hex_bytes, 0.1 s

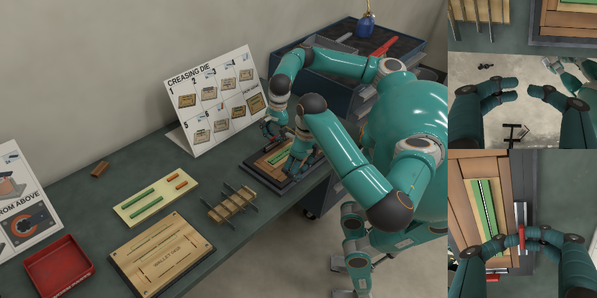R 180 860 1034, 0 100 0, -68 0 74, 3, tips 0 -11 129, 12 9 130, -12 9 130. L 214 754 751, 0 100 0, 74 0 67, 13, tips 0 16 129, 12 -14 130, -12 -14 130. Base. Camera 921, 0 66 75, 100 1 0

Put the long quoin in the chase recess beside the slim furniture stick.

800801804800800800FFF800800800800800800800800800800800800800800800E5B800800800800800800800800800800800800
